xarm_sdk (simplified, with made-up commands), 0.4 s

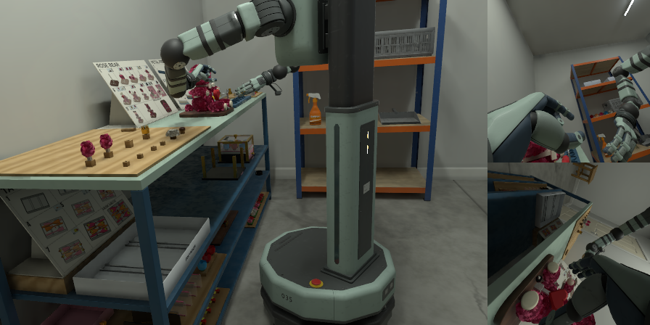R 478 -93 862, 81 38 -45, -40 92 5, 81, tips 12 -11 103, 18 89 104, 4 89 105, -11 90 102. L 486 67 958, -20 -92 -35, -45 40 -80, 13, tips 12 -21 104, 13 -58 105, 5 -36 62, -8 -34 55. Base. Camera -673 1115 1026, 67 -69 -28, -73 -68 -7
right.set_servo_cartesian([478.3, -92.9, 861.7, 173.8, 63.1, -162.1])
right.set_gripper_position(850)
right.move_thumb(12.2, -10.6, 102.8)
right.move_index(17.6, 89.3, 104.1)
right.move_middle(3.6, 89.4, 104.9)
right.move_ring(-10.7, 90.2, 102.0)
left.set_servo_cartesian([486.4, 67.1, 957.5, -113.4, -29.4, 179.4])
left.set_gripper_position(138)
left.move_thumb(12.3, -21.2, 104.1)
left.move_index(12.9, -57.5, 105.1)
left.move_middle(5.2, -36.2, 62.3)
left.move_ring(-8.2, -34.0, 55.3)
base.move(0.0, 0.0, 0.0)

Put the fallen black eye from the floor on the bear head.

right.set_servo_cartesian([474.7, -76.7, 834.9, 178.9, 70.1, -153.2])
right.set_gripper_position(848)
right.move_thumb(12.6, -9.7, 103.4)
right.move_index(17.6, 88.6, 104.0)
right.move_middle(3.7, 89.5, 105.4)
right.move_ring(-10.7, 90.3, 101.8)
left.set_servo_cartesian([487.2, 66.1, 949.9, -106.6, -33.4, 171.8])
left.set_gripper_position(139)
left.move_thumb(12.2, -21.4, 104.0)
left.move_index(12.4, -57.0, 105.1)
left.move_ring(-8.2, -34.2, 55.1)
base.move(-0.1, 0.1, 0.0)
